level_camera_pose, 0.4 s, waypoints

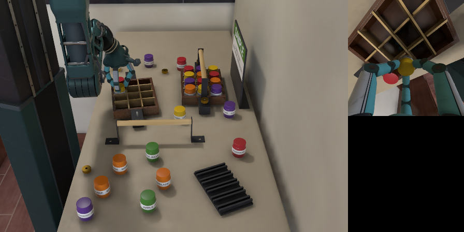R -212 728 1202, 0 100 1, -87 0 -50, 32, tips 0 -24 151, 21 12 151, -20 12 151. Base. Camera 1632, 0 59 81, 100 1 0
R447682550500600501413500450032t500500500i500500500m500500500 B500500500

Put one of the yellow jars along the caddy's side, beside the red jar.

R447680550500600501413500450035t500498499i502502500m498502500
